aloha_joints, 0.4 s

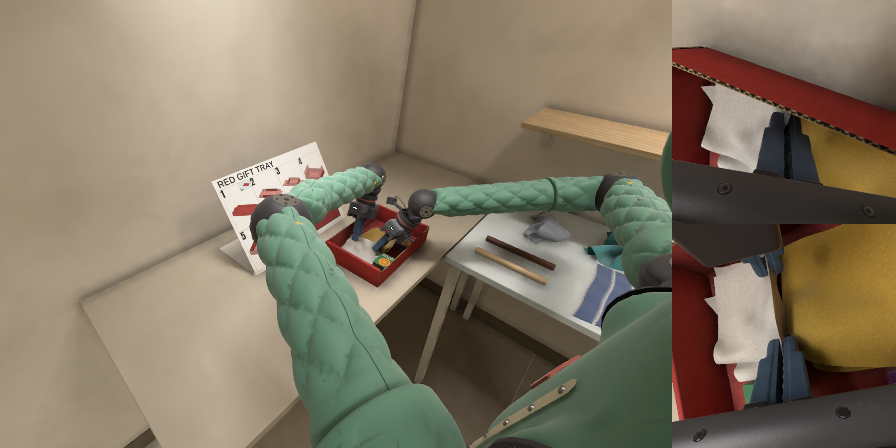R joints 69 68 -84 119 75 -48 44, 709 -284 36, 36 43 -83, 21 -90 -37, 2. L joints 88 -11 -104 57 -84 99 82, 791 -266 34, -14 35 -93, 21 -90 -37, 3. Torso joints 624. Base. Camera 150 326 701, 64 -50 -58, -60 -80 3
[1.534, -0.190, -1.823, 1.003, -1.473, 1.723, 1.424, 0.03, 1.204, 1.194, -1.464, 2.085, 1.301, -0.839, 0.772, 0.02, 0.624, 0.000, 0.000, 0.000]

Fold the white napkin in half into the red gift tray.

[1.532, -0.207, -1.824, 0.977, -1.472, 1.726, 1.414, 0.02, 1.203, 1.202, -1.460, 2.077, 1.319, -0.836, 0.750, 0.02, 0.624, 0.000, 0.000, -0.001]
